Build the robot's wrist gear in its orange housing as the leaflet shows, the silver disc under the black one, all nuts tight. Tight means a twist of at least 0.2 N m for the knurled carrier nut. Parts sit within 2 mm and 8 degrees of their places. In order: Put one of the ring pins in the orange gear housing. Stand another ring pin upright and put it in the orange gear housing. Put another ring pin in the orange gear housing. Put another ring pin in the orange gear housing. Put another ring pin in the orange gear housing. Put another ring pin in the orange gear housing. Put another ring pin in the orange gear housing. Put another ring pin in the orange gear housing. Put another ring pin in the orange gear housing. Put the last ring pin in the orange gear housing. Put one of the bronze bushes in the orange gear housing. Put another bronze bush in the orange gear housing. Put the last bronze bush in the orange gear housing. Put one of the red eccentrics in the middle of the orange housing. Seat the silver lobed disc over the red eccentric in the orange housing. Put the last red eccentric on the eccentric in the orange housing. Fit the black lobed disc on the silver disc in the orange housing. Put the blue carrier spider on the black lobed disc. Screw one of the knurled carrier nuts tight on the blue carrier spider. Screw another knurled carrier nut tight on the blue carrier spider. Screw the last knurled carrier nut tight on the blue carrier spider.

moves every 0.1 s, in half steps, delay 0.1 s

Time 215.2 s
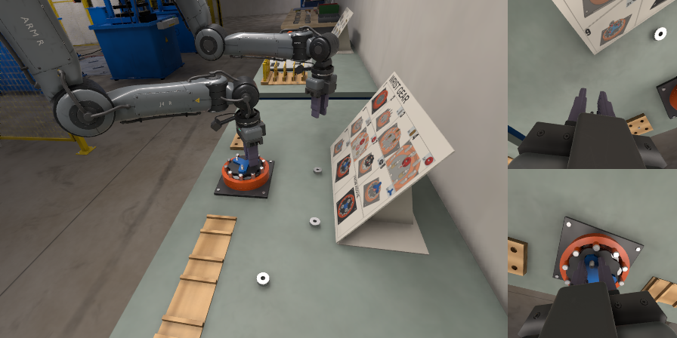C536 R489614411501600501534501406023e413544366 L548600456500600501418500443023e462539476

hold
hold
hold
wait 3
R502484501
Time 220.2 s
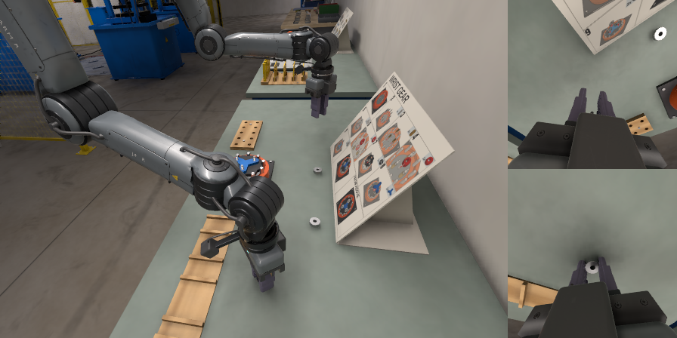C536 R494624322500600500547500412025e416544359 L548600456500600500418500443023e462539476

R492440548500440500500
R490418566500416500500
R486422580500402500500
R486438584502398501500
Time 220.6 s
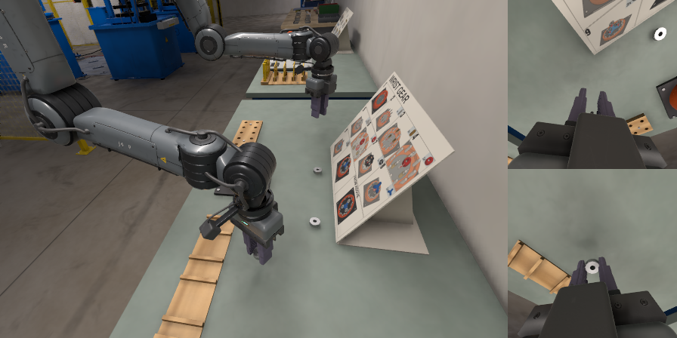C536 R493611334501600499583499444025e405544360 L548600456500600500418500443023e462539476

R488464585501396503500
R488486585500394500500
R486498584500394500500
R486500584502396501500
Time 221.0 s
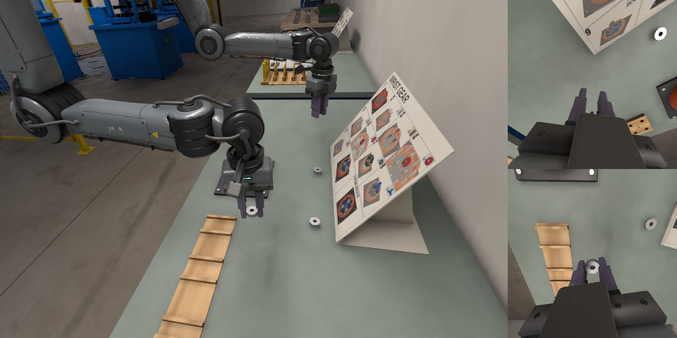C536 R489604355500600499595500531025e400543361 L548600456500600501418500443023e462539476

R488500585502396501500e492498497
R490500585500396500500e496500492
R488502585500396500500
R488500585502396501500
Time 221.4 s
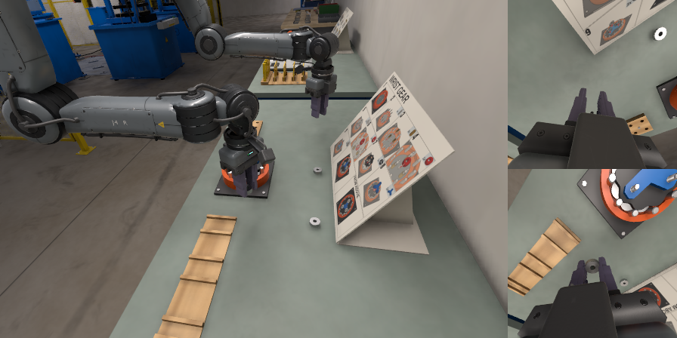C536 R486604371501600499552500586025e400543359 L548600457500600501418500443023e462539476

R488500585502396501500
R488500585500396500500
R489500581500400500500
R489500575502410501500
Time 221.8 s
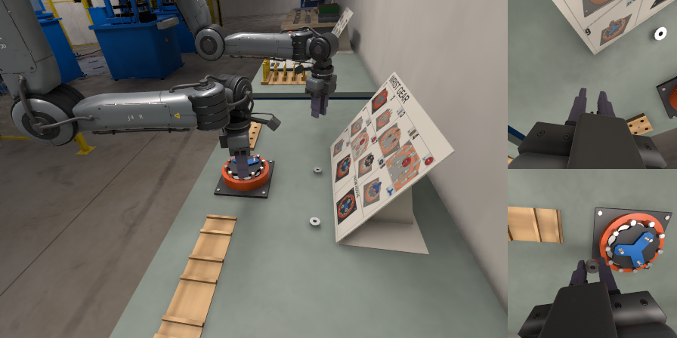C536 R483604392501600499465501594025e405544360 L548600456500600501418500443023e462539476

R492500554502434501500
R495502534500458500500
R497508514500480500500
R501512504
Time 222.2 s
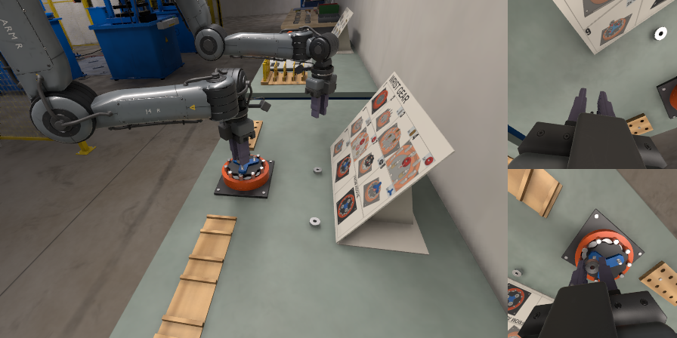C536 R482604401501600500434500575025e410544361 L548600456500600501418500443023e462539476

hold
R500504500
hold
hold
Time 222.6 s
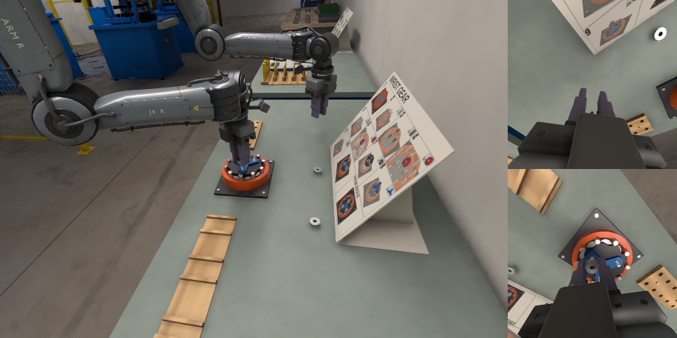C536 R482606401501600500434500575025e411544359 L548600456500600501418500443023e462539476

hold
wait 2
R501504498
R503510499500498500500
R503514499
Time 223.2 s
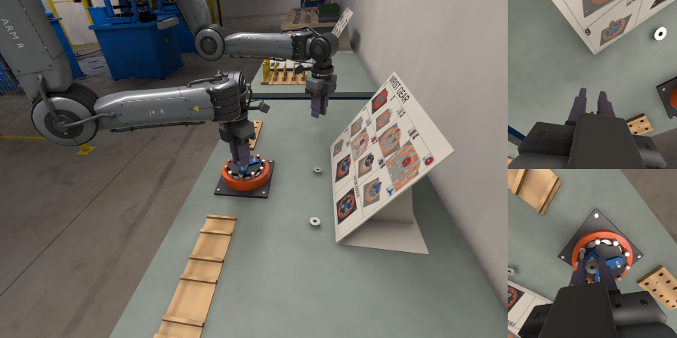C536 R482607401501600500434500575025e412544358 L548600456500600501418500443023e462539476

R502514501
R500514500
R501512498
hold
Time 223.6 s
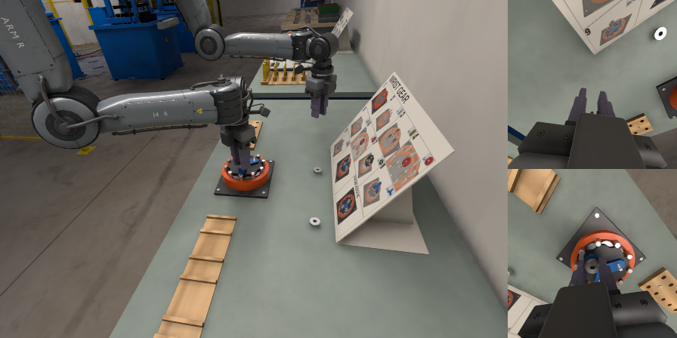C536 R482610401501600500433500574025e414544355 L548600456500600501418500443023e462539476

R501502498
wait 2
R501502498500550500500
R501502498500600500500
R501502498500616500500
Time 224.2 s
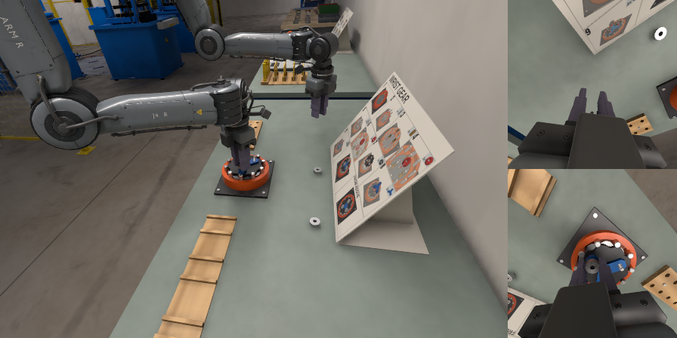C536 R482610401501600500455500589025e411544355 L548600456500600501418500443023e462539476

R501502498502616501500
R501502498502618501500
R501502498502618501500
R501502498502618501500
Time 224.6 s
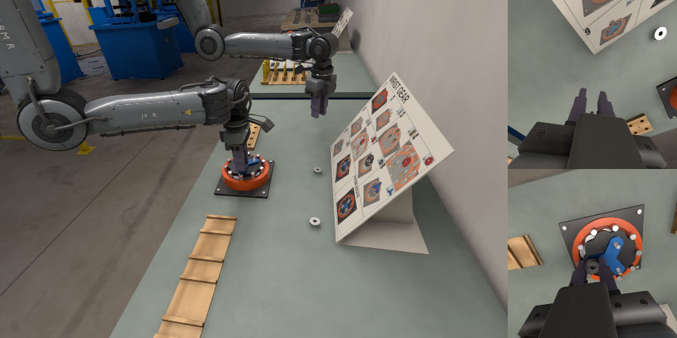C536 R482610401501600500541499591025e406544354 L548600456500600501418500443023e462539476

R501502498502618501500
R501502498502618501500
R501502498502618501500
R501502498500616500500
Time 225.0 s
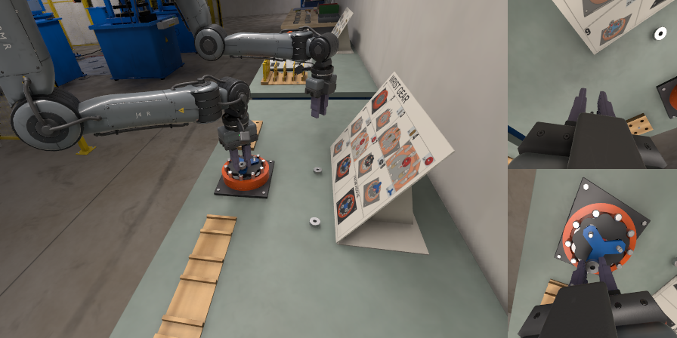C536 R482610401501600501597499525025e404544355 L548600457500600501418500443023e462539476

R501502498500616500500
R501502498502618501500
R500502500502618501500
R500502500502618501500e509500522
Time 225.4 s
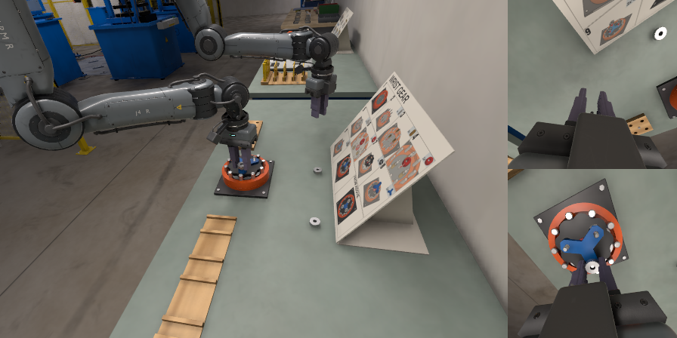C536 R482610401501600500580499440025e404544356 L548600457500600501418500443023e462539476

R500502500502618501500
R500502500502618501500
R500502500502616501500
R500502500504616501500
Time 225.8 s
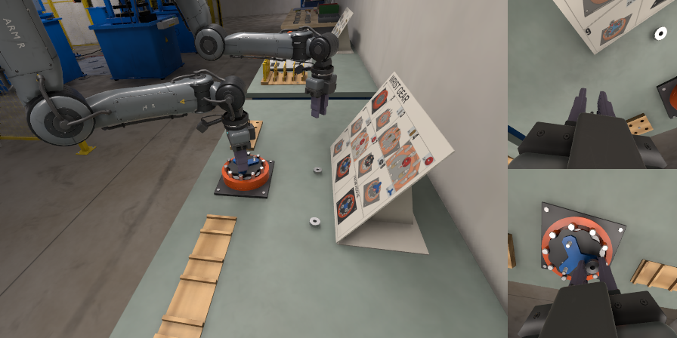C536 R482610401501600500493500400025e408544360 L548600457500600501418500443023e462539476

R500502500504618501500
R500502500502618501500
R500502500502618501500e504498531
R500502500502618501500e497498514
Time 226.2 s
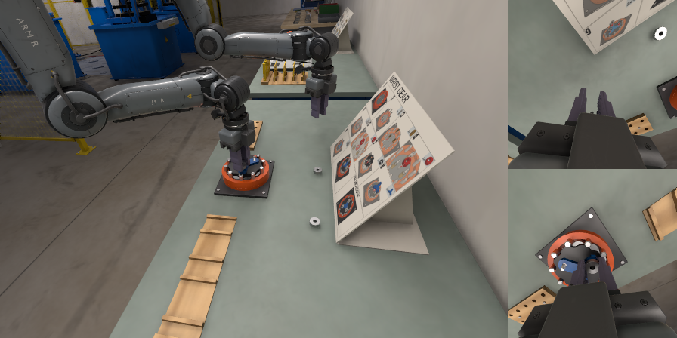C536 R482610401501600500425500434025e410544367 L548600457500600501418500443023e462539476

R500502500502618501500e496498511
R500502500502618501500e496498507
R500502500502618501500e495500502
R500502500500616500500e496500505
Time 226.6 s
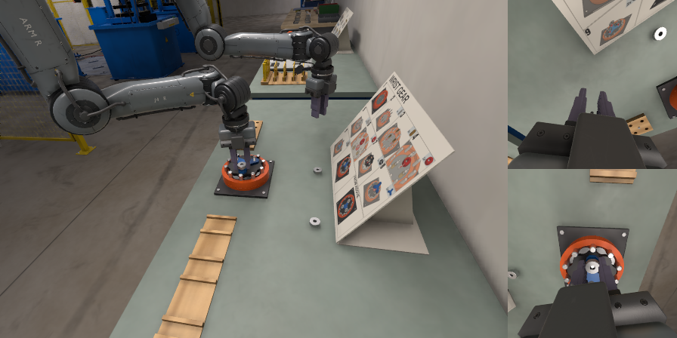C536 R482610401501600500402500518025e410544368 L548600456500600501418500443023e462539476

R501502498500616500500e500498506
R501502498502618501500e499500504
R501502498502610501510e498500499
R501502498500568500507
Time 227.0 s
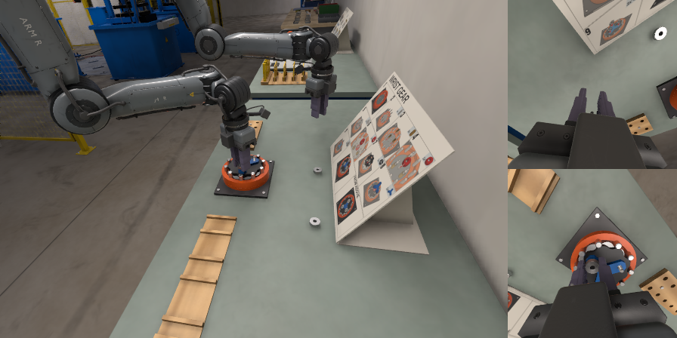C536 R482610401501600500451500587025e410544368 L548600457500600501418500443023e462539476

R501502498500524500500
hold
R499500502502492501500
R501500503500450500500
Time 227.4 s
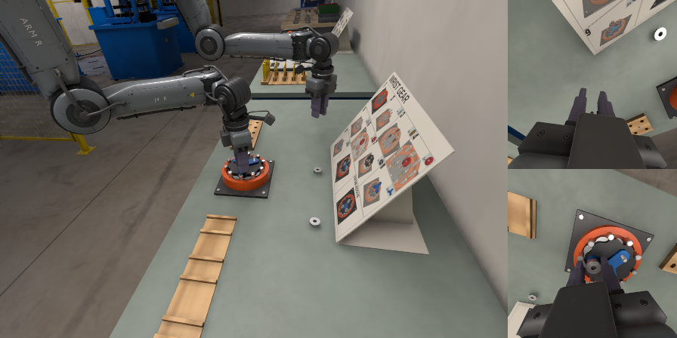C536 R482611400501600500469500595032e409543369 L548600456500600501418500443023e462539476

R500500500498406499500
R498498499500388500500
R497500501500384500500
R499500502500384500500
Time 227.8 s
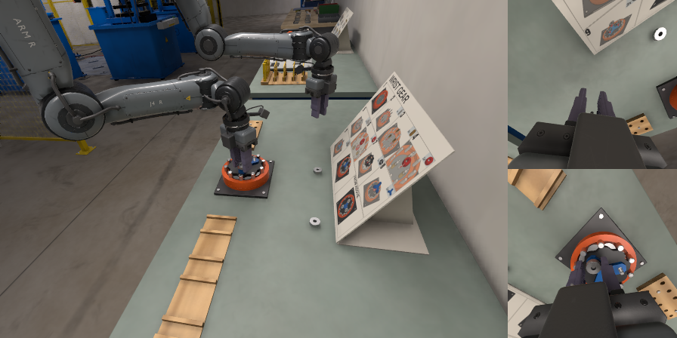C536 R482610401500600500415500552032e408544361 L548600456500600500418500443023e462539476

R500500500500386500500
R500500500503386499500
R498500499502386501500
R498500499500386500500
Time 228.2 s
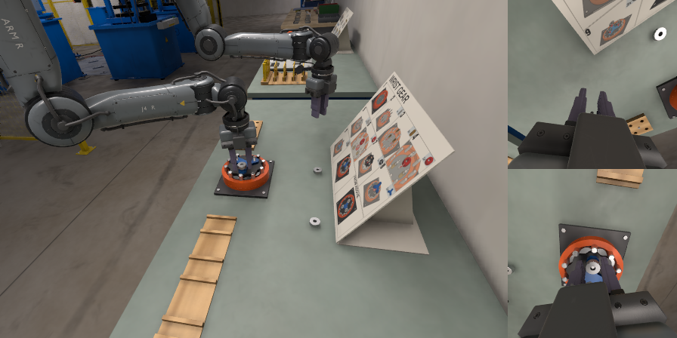C536 R482611401500600500406501466032e405544357 L548600456500600500418500443023e462539476

R500500500501386498500
R500500500500386500500
R500500500500386500500
R503500499500386500500
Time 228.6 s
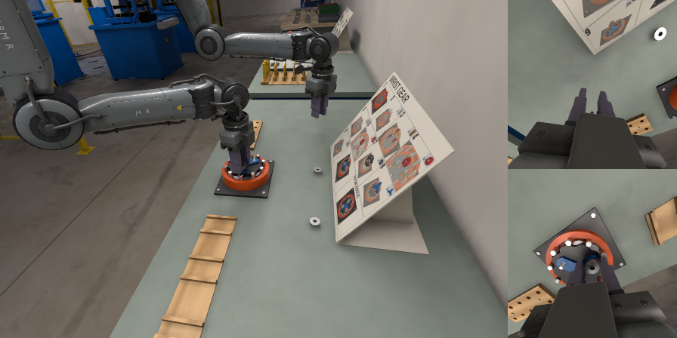C536 R482611401501600500478500403032e404544355 L548600456500600501418500443023e462539476

R500500500500384500500
R500500500500384500500
R500500500500386500500
R500500500500386500500e522500499
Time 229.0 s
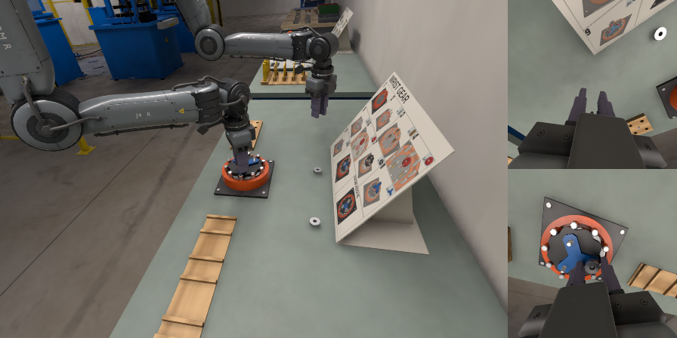C536 R482611400500600500553500415032e406544354 L548600456500600501418500443023e462539476

R500500500500386500500
R503500499500384500500
R500500500500384500500
R500500500500386500500
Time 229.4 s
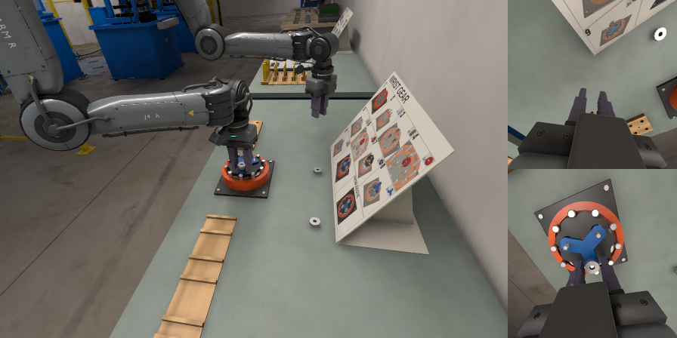C536 R482611400501600501599499489032e412544354 L548600456500600501418500443023e462539476

R500500500498386499500
R502500501498386499500
R500500500499386502500e521500501
R500500500499384502500e499502510
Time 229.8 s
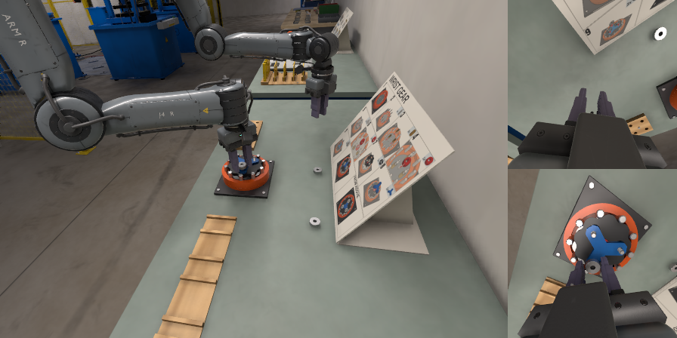C536 R483610400501600500563499578032e419543352 L548600456500600501418500443023e462539476

R497502503500384500500e494502504
R500500500500386500500e501500498
R502500501498386499500e502500501
R502500501498384499500e500500500
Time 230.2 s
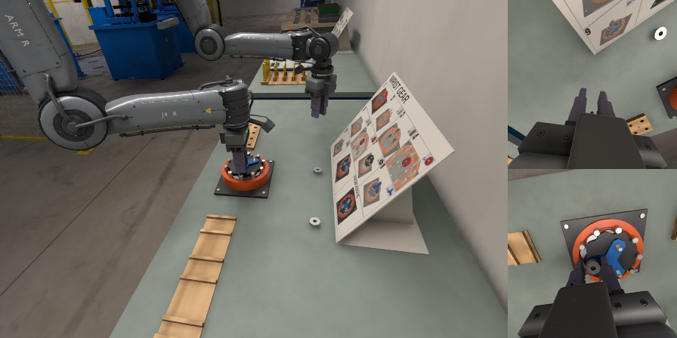C536 R482610400500600500491500600032e419543353 L548600456500600500418500443023e462539476

R500500500500392500500e496500501
R500498500500434500500
R500500500500478500500
hold
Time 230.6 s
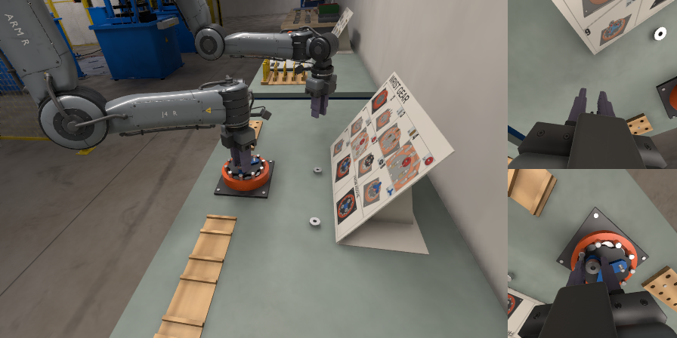C536 R482610401500600500434500575032e419543353 L548600456500600500418500443023e462539476

hold
R500500500500500500468
hold
hold
hold
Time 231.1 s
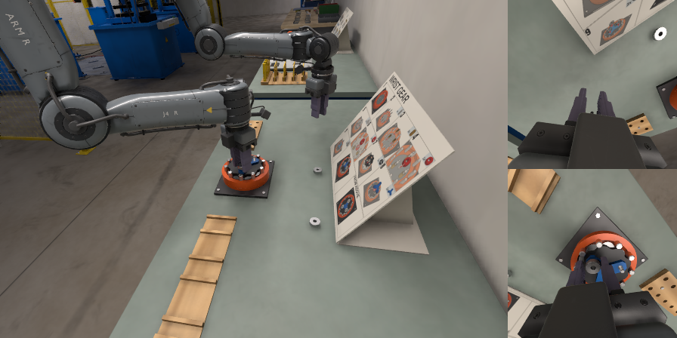C536 R482611401500600500433500575027e419543353 L548600456500600501418500443023e462539476

hold
hold
R501500498500508500500
R501500498500550500500
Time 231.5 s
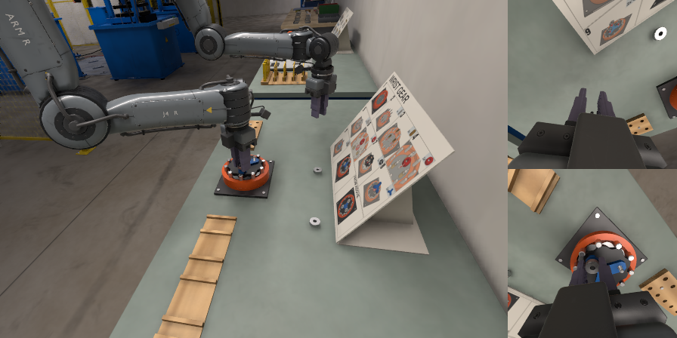C536 R482611401500600500434500575025e419543353 L548600457500600501418500443023e462539476

R501500498500594500500
R501500498500612500500
R501500498502616501500
R501500498502616501500
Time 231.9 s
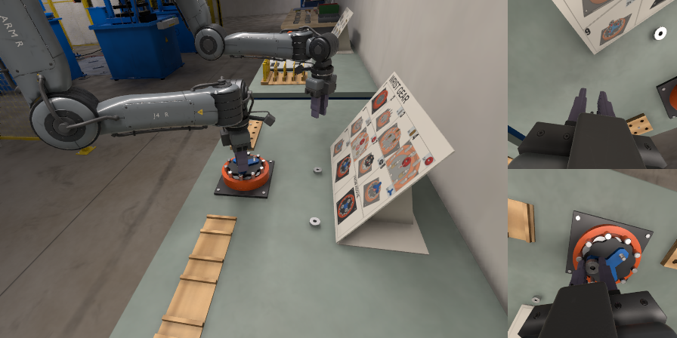C536 R482611401501600500509500600025e411544354 L548600456500600500418500443023e462539476

R501500498502616501500
R501500498502616501500
R498500499500616500500
R498500499500614500500
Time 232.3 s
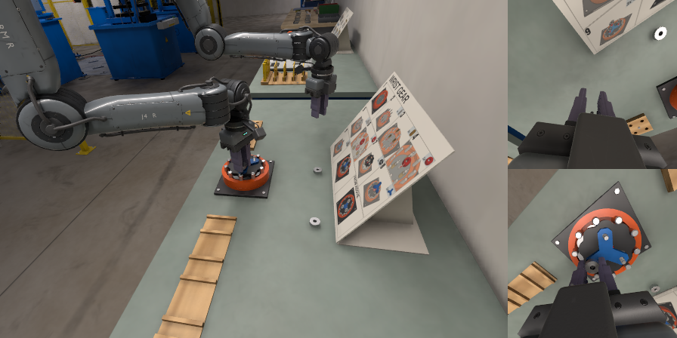C536 R482611400501600500584499555024e406544354 L548600456500600500418500443023e462539476

R498500499502614501500
R499500502502616501500
R499500502502616501500
R499500502502614501500
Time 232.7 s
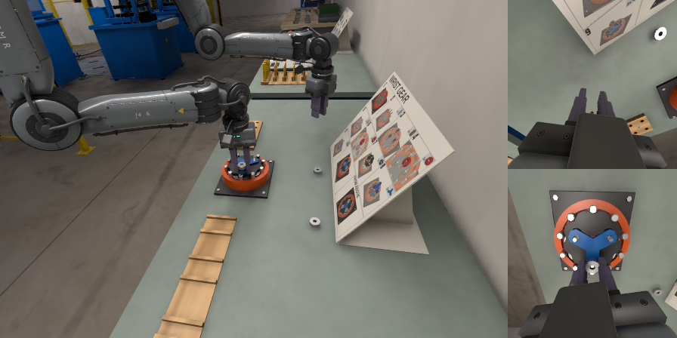C536 R482611400501600500598499480024e404543355 L548600456500600500418500443023e462539476

R499500502502614501500
R502500501502614501500
R502500501502614501500
R502500501502616501500
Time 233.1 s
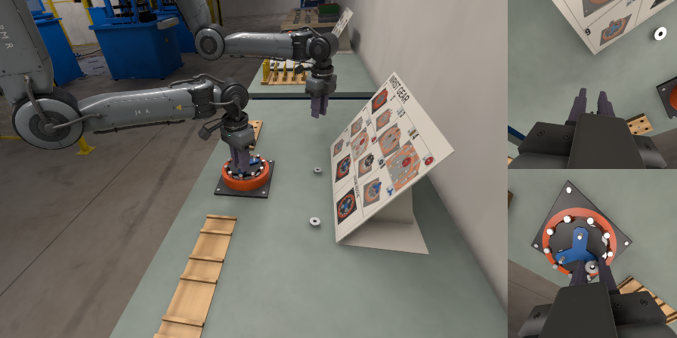C536 R482611401501600500546500411024e404544356 L548600457500600501418500443023e462539476

R502500501502616501500e512502527
R502500501502614501500
R503500499502614501500
R503500499502616501500
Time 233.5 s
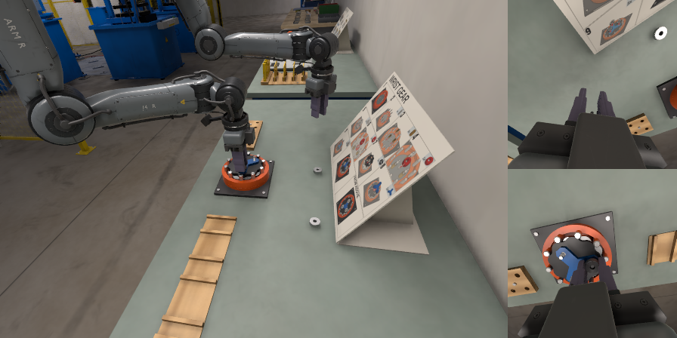C536 R482611401501600500460500408024e407544362 L548600457500600501418500443023e462539476

R503500499502616501500
R503500499502614501500
R503500497501616498500e500496530
R501500496501616498500e496498507
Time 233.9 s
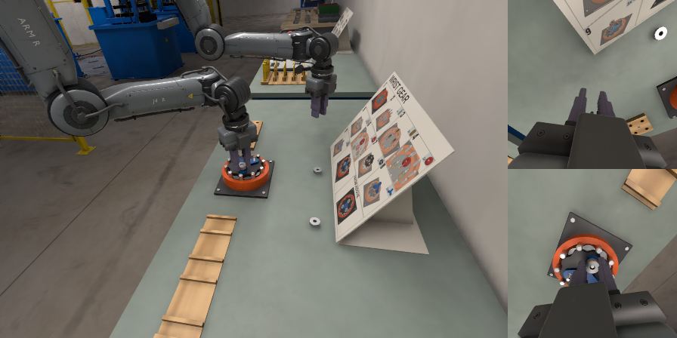C536 R482611401500600500403500474024e410543369 L548600457500600501418500443023e462539476

R501500496500614500500e496500499
R501500496500614500500e498500499
R501500496500616500500e499500502
R499500496500616500500e501502498
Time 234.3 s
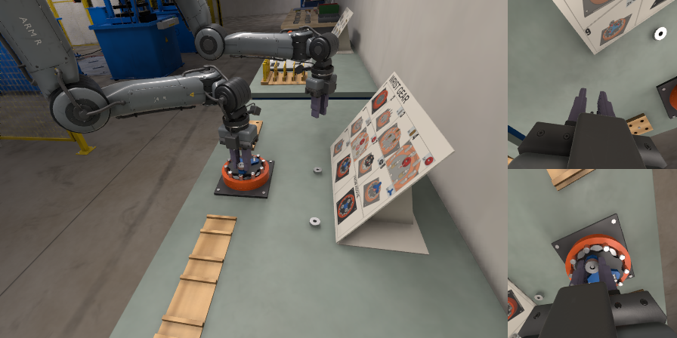C536 R482611401500600500419500559024e409543370 L548600457500600501418500443023e462539476

R499500497500608500510e499502496
R499500497500566500508
hold
hold
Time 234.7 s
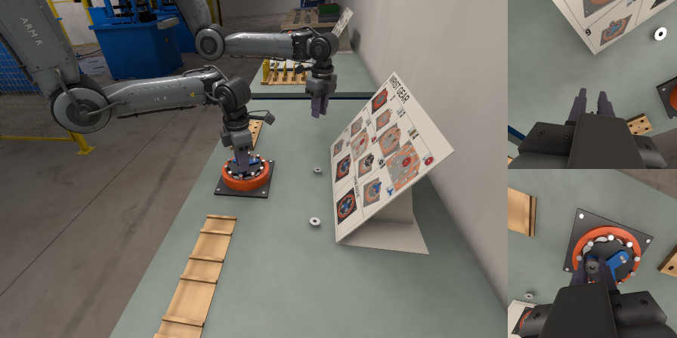C536 R482611401501600500470500595028e409543370 L548600457500600501418500443023e462539476

R500500500500490500500
R502500501500450500500
R500500500500406500500
R498500499500386500500
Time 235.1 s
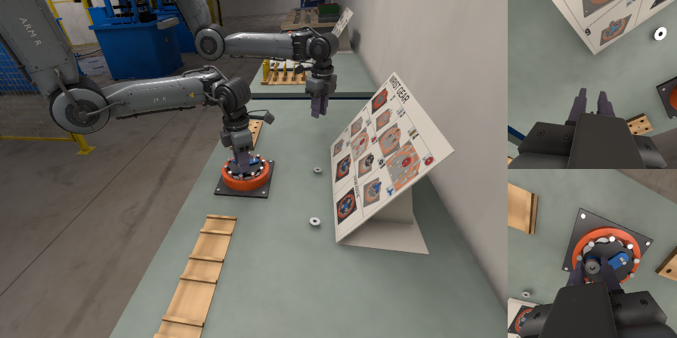C536 R482611401501600500446500584032e409544366 L548600457500600501418500443023e462539476

R497500501500384500500
R499500502500384500500
R500500500500386500500
R500498500501386498500
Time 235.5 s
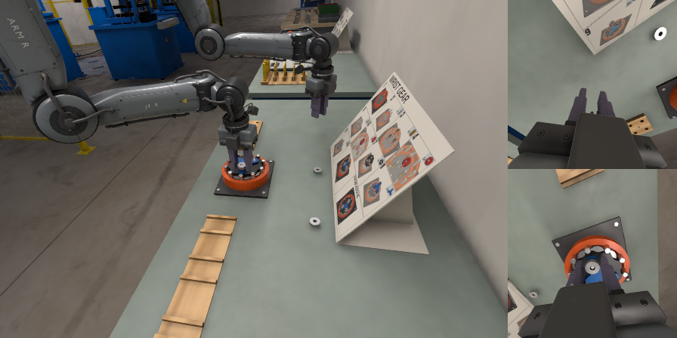C536 R482611401500600500400500510032e406544359 L548600456500600500418500443023e462539476

R498500499500386500500
R498500499500386500500
R500500500502386501500
R500500500500384500500
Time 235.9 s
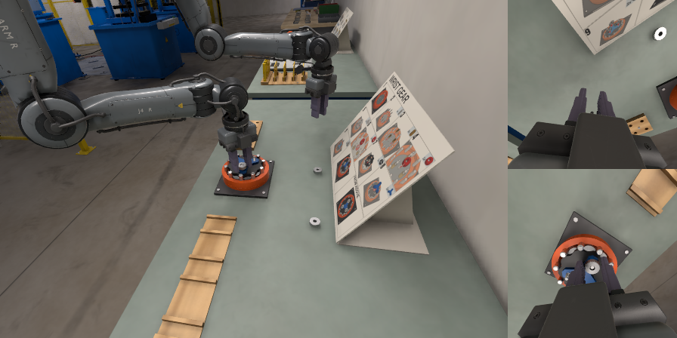C536 R482611401501600500430500429032e404544356 L548600456500600500418500443023e462539476

R500500500500384500500
R501500498500386500500
R500500500500386500500
R502500501500386500500
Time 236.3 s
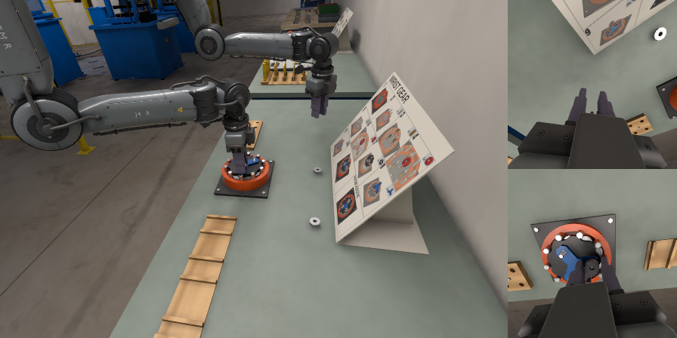C536 R482611400501600500511500401032e405544354 L548600456500600500418500443023e462539476

R502500501500386500500
R500500500500384500500
R500500500500384500500e525502500
R500500500500386500500
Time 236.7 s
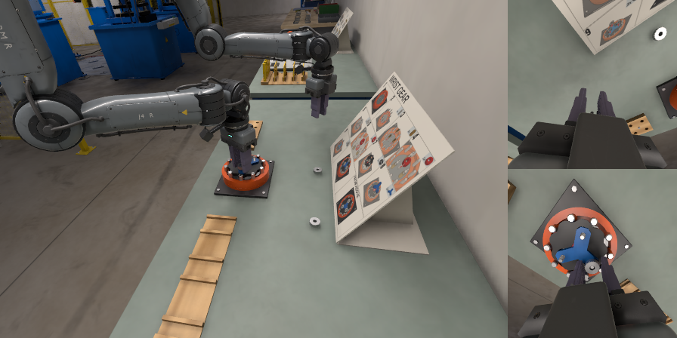C536 R482611400501600500585500447032e408544354 L548600456500600501418500443023e462539476

R503498499500386500500
R500500500498384499500
R500500500498384499500
R501500498499386502500
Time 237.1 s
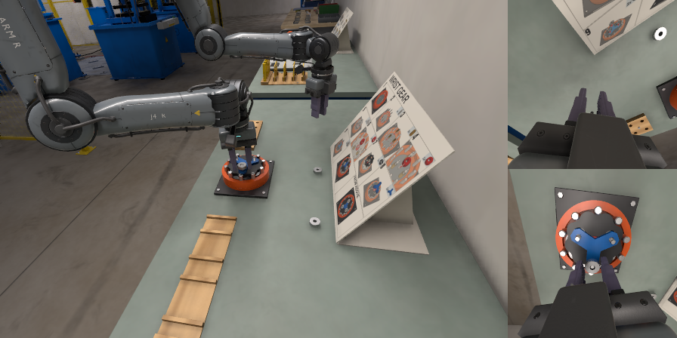C536 R482611400501600500594499533032e416544352 L548600457500600501418500443023e462539476

R500500500499386502500e523498500
R501502503500386500500e504498499
R497502501500386500500e502500501
R500500500498384499500e502500501
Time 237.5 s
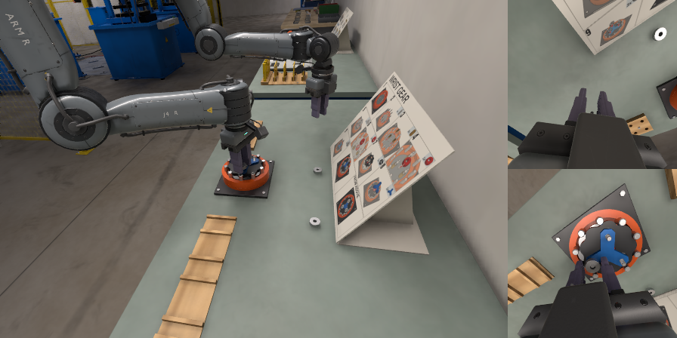C536 R482611401500600501535499594032e419543352 L548600456500600501418500443023e462539476

R502498501498384499500e497500501
R499500502500384500500e495500502
R499500502500392500500e501500498
R500500500500434500500
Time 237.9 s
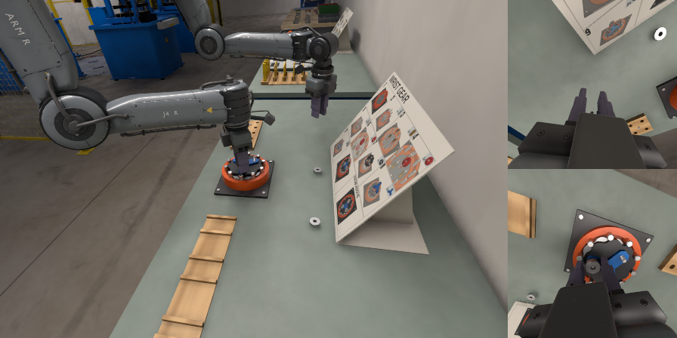C536 R482611401500600500449500586032e419543352 L548600456500600501418500443023e462539476

R501500498500478500500
hold
hold
R499500502500500500468
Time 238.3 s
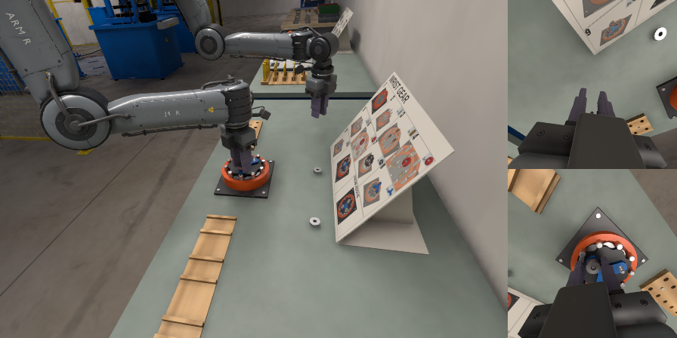C536 R482611401500600500433500574032e420543352 L548600456500600501418500443023e462539476

hold
R500500500
hold
R501500498500510500500
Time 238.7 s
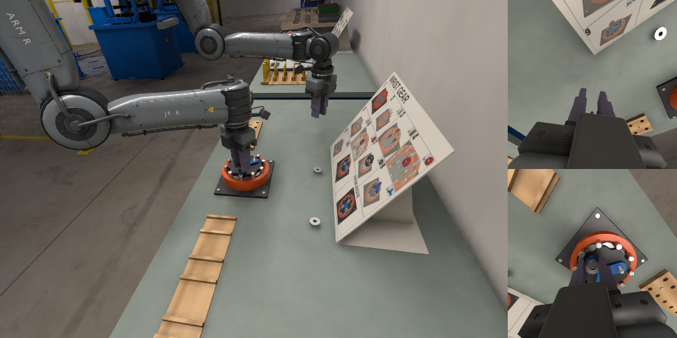C536 R482611401500600500433500574025e420543352 L548600456500600501418500443023e462539476

R501500498500550500500
R501500498500594500500
R501500498500612500500
R501500498502616501500
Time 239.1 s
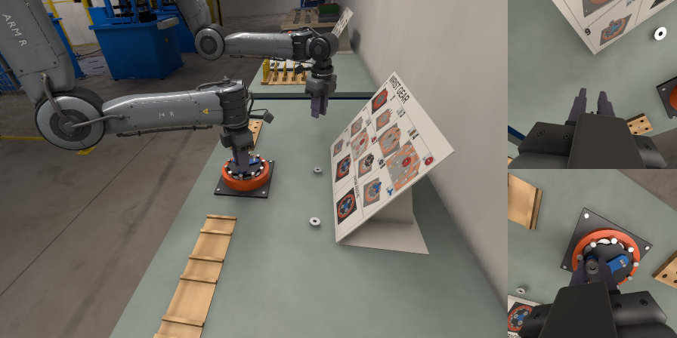C536 R482611401501600500476500597025e414544353 L548600456500600501418500443023e462539476

R501500498502618501500
R501500498502616501500
R501500498502616501500
R501500498500616500500
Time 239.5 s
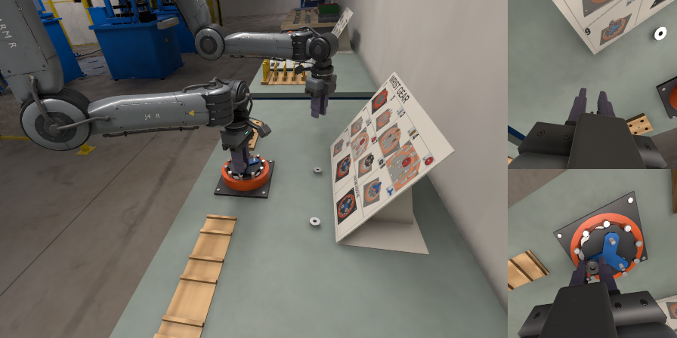C536 R482611401500600501561499580025e408544354 L548600457500600501418500443023e462539476

R501500498500614500500
R501500498502616501500
R501500498502616501500
R501500498500614500500
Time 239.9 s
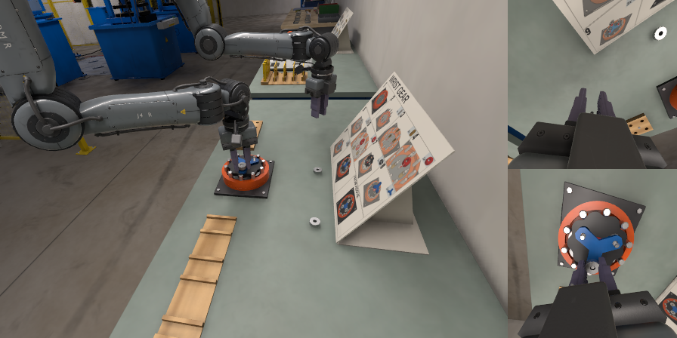C536 R482611401501600501600499502025e404543355 L548600457500600501418500443023e462539476

R501500498499614502500
R501500498501616503500
R500500500502616501500
R500500500500616500500
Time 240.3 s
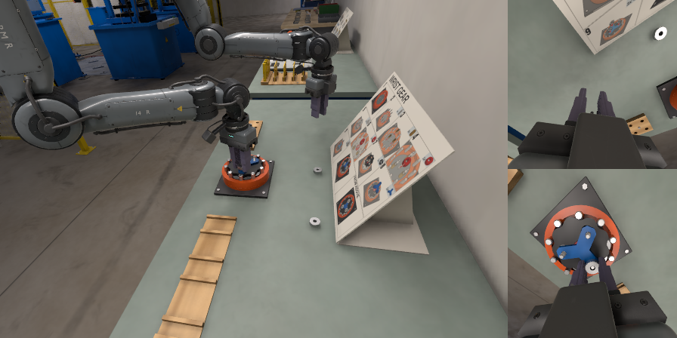C536 R482611401501600500555500417025e404543356 L548600457500600501418500443023e462539476

R500500500502614501500
R500500500502614501500e509502524
R500500500502614501500
R500500500502616501500
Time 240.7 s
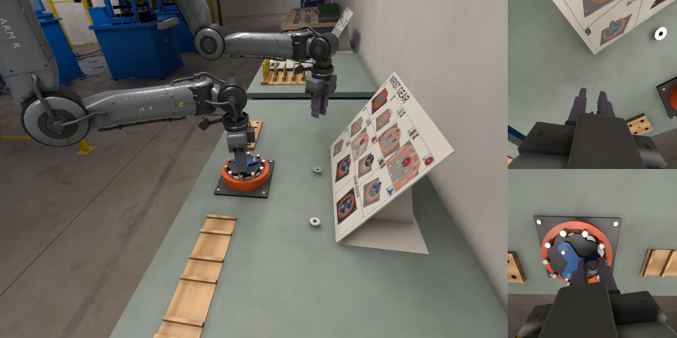C536 R482611401501600500481500402025e406544360 L548600457500600501418500443023e462539476

R500500500502616501500
R500500500502616501500
R500500500502616501500
R500500500502614501500e504496537
